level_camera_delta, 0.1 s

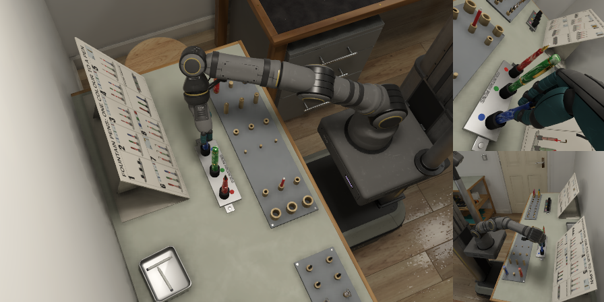R -19 1184 609, 0 100 1, 16 0 -99, 6, tips 13 30 105, 18 49 105, 3 47 106. Base. Camera 2148, 3 90 43, 100 -3 0

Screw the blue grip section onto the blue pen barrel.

R500500500500501500494t501513496i499493497m500497498
